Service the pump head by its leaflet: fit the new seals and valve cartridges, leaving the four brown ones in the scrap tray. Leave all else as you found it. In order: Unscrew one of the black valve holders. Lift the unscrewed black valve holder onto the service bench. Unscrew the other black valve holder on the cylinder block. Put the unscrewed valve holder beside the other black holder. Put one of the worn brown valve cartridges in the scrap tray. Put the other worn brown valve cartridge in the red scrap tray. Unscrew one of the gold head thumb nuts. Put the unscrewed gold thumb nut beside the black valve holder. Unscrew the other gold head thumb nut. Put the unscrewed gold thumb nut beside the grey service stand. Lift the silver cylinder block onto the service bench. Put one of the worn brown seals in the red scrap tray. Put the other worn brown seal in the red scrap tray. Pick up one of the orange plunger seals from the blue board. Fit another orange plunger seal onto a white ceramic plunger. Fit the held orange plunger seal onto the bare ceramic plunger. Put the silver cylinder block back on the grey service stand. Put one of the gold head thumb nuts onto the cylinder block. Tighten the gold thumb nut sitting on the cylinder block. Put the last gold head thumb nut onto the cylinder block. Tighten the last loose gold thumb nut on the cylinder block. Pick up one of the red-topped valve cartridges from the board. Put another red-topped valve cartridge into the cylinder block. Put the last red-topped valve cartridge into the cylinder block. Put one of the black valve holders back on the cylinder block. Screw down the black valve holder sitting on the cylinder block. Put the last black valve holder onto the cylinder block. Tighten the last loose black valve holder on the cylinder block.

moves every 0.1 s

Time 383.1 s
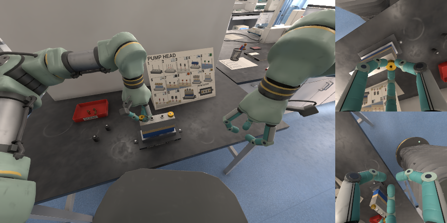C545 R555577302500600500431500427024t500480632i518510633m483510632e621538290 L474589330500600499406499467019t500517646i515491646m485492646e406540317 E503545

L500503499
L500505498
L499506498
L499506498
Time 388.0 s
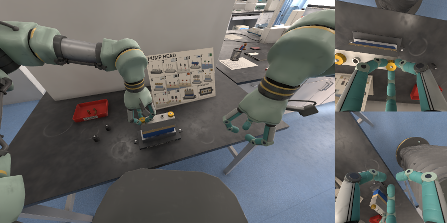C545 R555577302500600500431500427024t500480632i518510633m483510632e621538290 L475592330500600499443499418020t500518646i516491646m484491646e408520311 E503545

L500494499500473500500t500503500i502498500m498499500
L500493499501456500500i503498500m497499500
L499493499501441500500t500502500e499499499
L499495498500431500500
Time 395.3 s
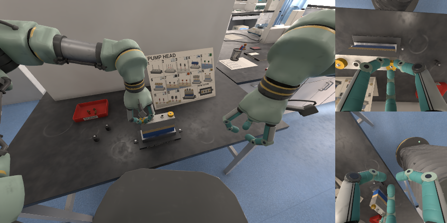C545 R555576302500600500431500427024t500480632i518510633m483510632e621538290 L475593330500600499435500424012t500514646i513497646m488492646e408519311 E503545

L499500501500496500500t500501500i501499500m499500500
L499498500500488500500t500503500i503497500m497499500e501498500
L499495500500477500500t500506500i505496500m495497500
L499493499500460500500t500508500i506493500m494497500
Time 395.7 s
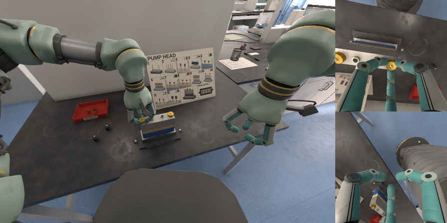C545 R555577302500600500431500427024t500480632i518510633m483510632e621538290 L474592330500600499447499415021t500519646i517494646m484490646e409519311 E503545

L500492498500444500500i505493501
L500493498500433500500t500503501i503496501
L500496498500427500500
L499498499501425500500i499500500m499500500
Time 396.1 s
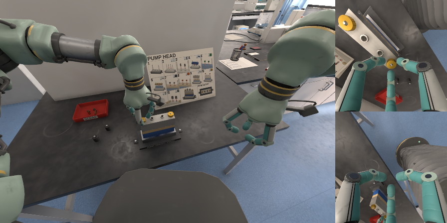C545 R555577302500600500431500427024t500480632i518510633m483510632e621538290 L475591330500600499517499401030t500523647i521489647m481488646e408519311 E503545

L499499499501424500500i499500500
L499499499501424500500
L500498499500424500500
L500499499500424500500
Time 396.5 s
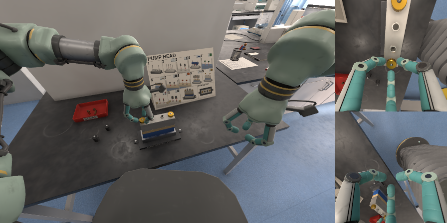C545 R555577302500600500431500427024t500480632i518510633m483510632e621538290 L475591330500600500585500447030t500523647i520489647m480488646e407521312 E503545

L500499499500424500500e499505502
L500499499501424500500
L499498499501424500500
L499498499500425500500
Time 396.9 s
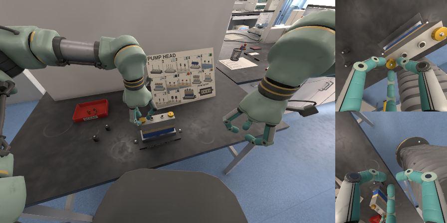C545 R555577302500600500431500427024t500480632i518510633m483510632e621538290 L475591330500600501596500528030t500523647i520489647m480488646e407523312 E503545

L499499499500425500500
L500499499500424500500
L500499499500424500500
L500499499501424500500
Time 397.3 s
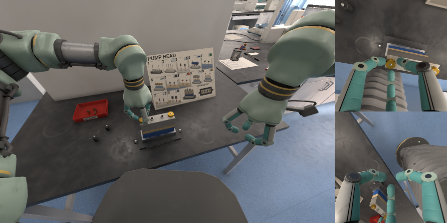C545 R555577302500600500431500427024t500480632i518510633m483510632e621538290 L475591330499600500552500585030t500523647i520489647m480488646e407526313 E503545

L499500498500424500500
L499499498500424500500
L499499498500424500500
L500499499500424500500
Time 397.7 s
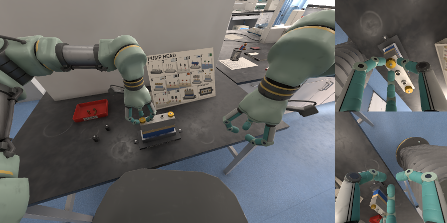C545 R555577302500600500431500427024t500480632i518510633m483510632e621538290 L474591330499600500461500592030t500523647i520489647m480488646e406529314 E503545

L500499499500424500500
L499500499500424500500
L499502499500424500500
L499505499500424500500e501515504
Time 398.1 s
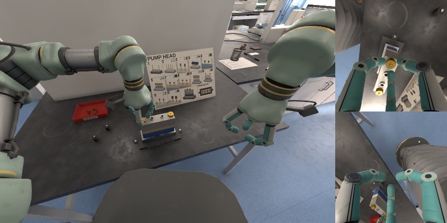C545 R555577302500600500431500427024t500480632i518510633m483510632e621538290 L474591330500600499405500532030t500523647i520489647m480488646e406533315 E503545

L500506498500425500500
L500505499500441500500
L500502498500464500500
hold
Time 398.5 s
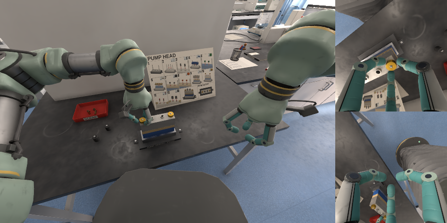C545 R555577302500600500431500427024t500480632i518510633m483510632e621538290 L475593330500600499404500472030t500523647i520489646m480488646e406538316 E503545

hold
hold
hold
L499500500500502500500t500494499i496502500m504502500
L500499500500504500500
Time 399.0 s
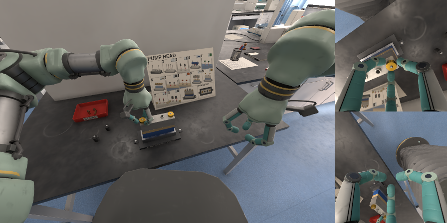C545 R555577302500600500431500427024t500480632i518510633m483510632e621538290 L475593330500600499404500470029t500522647i520489646m481489646e406538316 E503545

L500499500500505500500t500494500i496502500
L500499499500508500500t500495500i496502500m504502500
L500499499500518500500t500495500i496502500m504502500
L500499499500532500500t500500499i496503500m504503500
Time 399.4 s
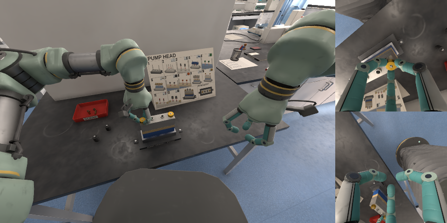C545 R555577302500600500431500427024t500480632i518510633m483510632e621538290 L475593330500600499402500479018t500516647i515491647m485491647e406537316 E503545

L500499499501548500500t500502500i498501500m500501500
L500500499501561500500t500495498i496503498m504503498
L499500499500569500500t500491497i492505495m508504496
L499500499500573500500t500489496i490507494m510506494
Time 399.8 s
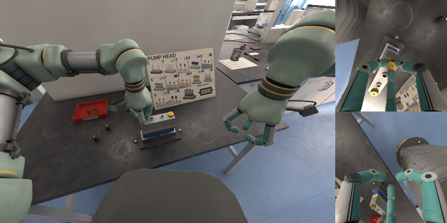C545 R555577302500600500431500427024t500480632i518510633m483510632e621538290 L475593330499600500408500538015t500515646i513492646m487492646e406534315 E503545

L500500499500575500500t500490496i490507494m510506495
L500499499500575500500m508506495
L500499499500575500500i491507495
L499499500500575500500
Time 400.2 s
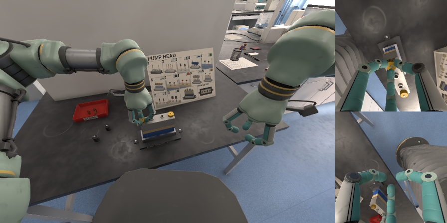C545 R555577302500600500431500427024t500480632i518510633m483510632e621538290 L475593330499600500456500590013t500514646i512491646m489492645e406530314 E503545

L499499500500575500500m508505496
L499499500500575500500
L499499500500575500500
L500500500500575500500
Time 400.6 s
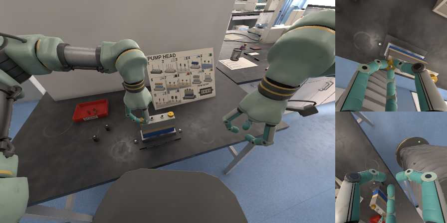C545 R555577302500600500431500427024t500480632i518510633m483510632e621538290 L475593330499600500546500589013t500513646i511490646m488492645e407527314 E503545

L500499500500575500500
L500499500500575499500
L500499499500575499500
L500500499500575500500m509507495
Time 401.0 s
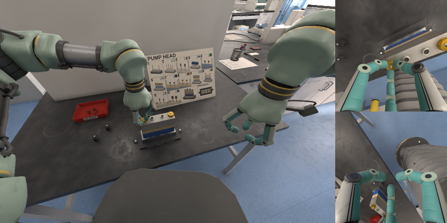C545 R555577302500600500431500427024t500480632i518510633m483510632e621538290 L475593330500600500597500526012t500513646i510490645m488491646e407524313 E503545

L500499499500575500500
L500499499500575500500
L500500499500575500500
L500500499500575500500
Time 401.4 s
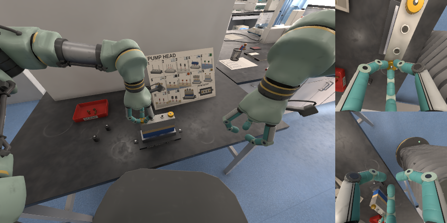C545 R555577302500600500431500427024t500480632i518510633m483510632e621538290 L475593330500600500584500446012t500514646i510491645m487492646e408522312 E503545

L500500499500575500500
L499500498500575500500
L499500499500575500500e503493498
L499500499500575500500
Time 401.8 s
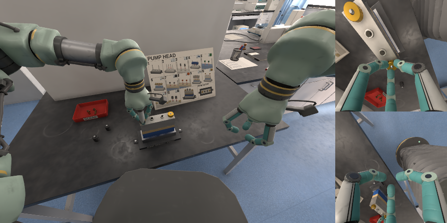C545 R555577302500600500431500427024t500480632i518510633m483510632e621538290 L475593330501600500517500401013t500515646i510491645m487492646e408520311 E503545

L499501499500575500500
L499501499500571500500
L498501499500552500500
L499501499500530500500
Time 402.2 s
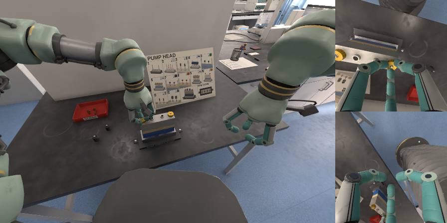C545 R555576302500600500431500427024t500480632i518510633m483510632e621538290 L475593330501600500443500418012t500515647i511491645m489492645e408518311 E503545

L499501499
Lt500498499i501502500m500501500
Lt500495498i496505498m504504498
Lt500491496i492507496m508507496
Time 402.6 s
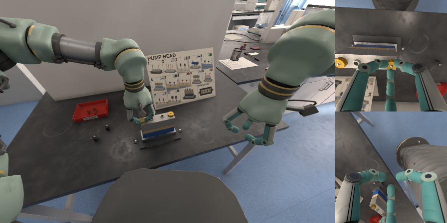C545 R555576302500600500431500427024t500480632i518510633m483510632e621538290 L475593330501600500435500424014t500516647i512491646m488491646e408518311 E503545

L499501499500499500500t500492496i493506496m507506496
L499501499500497500500t500499498i499502498m501502498
L499499499500490500500t500506500i506498501m493498501
L499497499500479500500t500508500i508497501m491497501
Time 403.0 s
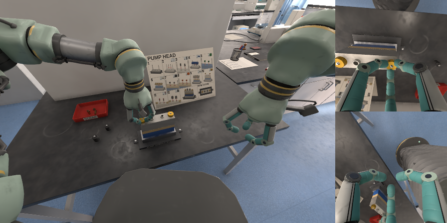C545 R555576302500600500431500427024t500480632i518510633m483510632e621538290 L474593330501600499437500422016t500517646i513491645m488491645e408518311 E503545

L499494498500464500500t500507501i508497502m491497502
L500492499500447500500i505498501m495498501
L500493499500435500500t500501500
L500495499500428500500
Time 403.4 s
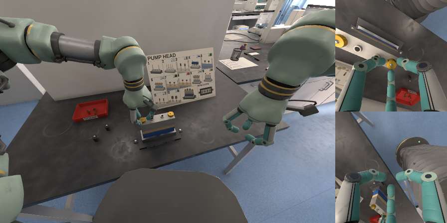C545 R555576302500600500431500427024t500480632i518510633m483510632e621538290 L475591330501600499482500402030t500523647i520489647m480489647e408518311 E503545

L500497499500425500500
L500498499500424500500e500503502
L499499499500424500500
L499499499500424500500
